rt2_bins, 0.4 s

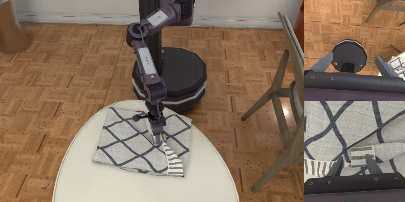R -19 -713 414, 1 -3 -100, -33 94 -3, 57. L 372 -49 875, 0 0 -100, 0 -100 0, 110. Camera 86 -1522 1489, -10 69 -71, 99 11 -3

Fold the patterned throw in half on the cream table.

0 129 132 101 119 125 124 122 128 128 128 128 128 128 0
